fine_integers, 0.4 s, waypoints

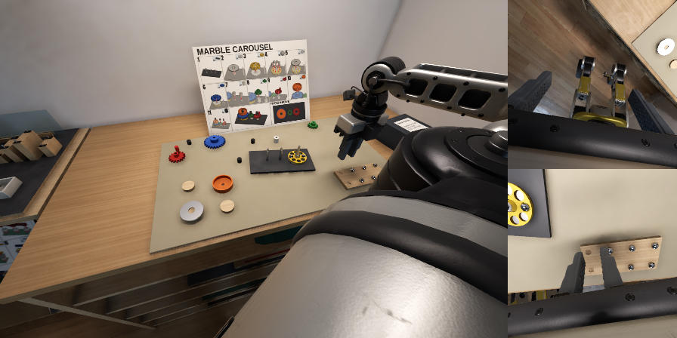R 189 -529 880, 0 0 -100, -41 -91 0, 23. L 317 128 1114, 0 0 -100, 0 -100 0, 110. Base. Head -46 46. Camera 97 -58 1229, 49 -50 -72, -72 -70 0
18881,-52908,88032,30681,-6637,-48,2303,31675,12840,111378,31412,-7,-10,11000,0,0,0,-7975,7979

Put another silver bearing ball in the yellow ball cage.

15766,-54622,87114,29372,-11148,-17,2406,31662,12848,111397,31413,-7,1,11000,-1,2,3,-7971,7979
